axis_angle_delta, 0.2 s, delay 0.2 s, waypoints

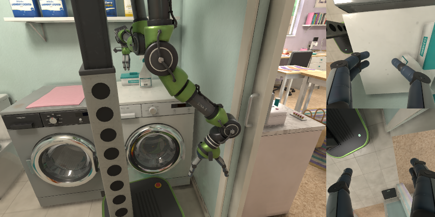R 254 -287 731, 7 -3 -100, 94 -34 8, 126, tips 0 -75 146, 12 74 147, -12 74 147. L 67 501 1052, 0 1 -100, 34 94 1, 50, tips 0 34 145, 12 -33 146, -12 -33 146. Base. Camera -101 -761 1282, 29 87 -41, 95 -33 -2

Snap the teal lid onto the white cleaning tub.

right position: 0.0 0.0 0.0; rotation: -0.13 -0.99 -0.09 0.5; index: 0.0 0.0 0.0; middle: 0.0 0.0 0.0
left position: 0.3 -3.0 0.3; rotation: -0.55 -0.22 -0.81 0.6; gripper: 5.0; thumb: 0.0 -0.1 0.0; index: 0.0 0.0 0.0; middle: 0.0 0.0 0.0
base: 0.0 0.0 0.0
